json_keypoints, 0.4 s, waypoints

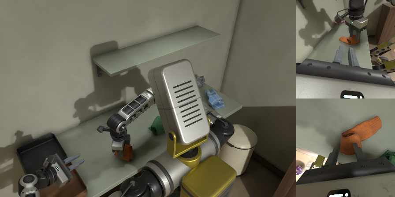R 342 81 59, 13 -13 -98, 69 -70 18, 48. L 353 275 141, 20 -94 -28, -91 -8 -40, 17. Base. Camera -303 468 917, 61 -52 -60, -65 -76 0
{"right": {"points": [326.0, 96.2, 177.1, 318.3, 104.4, 52.9, 364.9, 56.9, 65.3]}, "left": {"points": [328.6, 387.8, 174.2, 335.9, 273.6, 133.5, 370.0, 276.5, 148.7]}, "base": [0.0, 0.0, 0.000]}

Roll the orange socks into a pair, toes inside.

{"right": {"points": [319.5, 103.0, 149.0, 317.2, 105.5, 24.4, 363.0, 58.5, 41.0]}, "left": {"points": [328.8, 387.9, 174.3, 336.0, 273.7, 133.7, 370.2, 276.6, 148.8]}}
